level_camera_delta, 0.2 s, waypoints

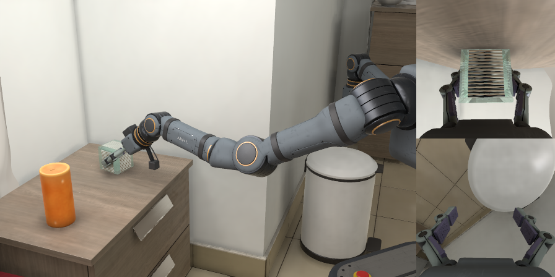R 523 624 1685, 0 100 0, -92 0 -40, 106. L -284 620 1377, -64 64 42, -54 0 -84, 71. Camera 657, 0 37 93, 100 0 0

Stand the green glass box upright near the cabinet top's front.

R500500500500500500500 L499476500500500500491
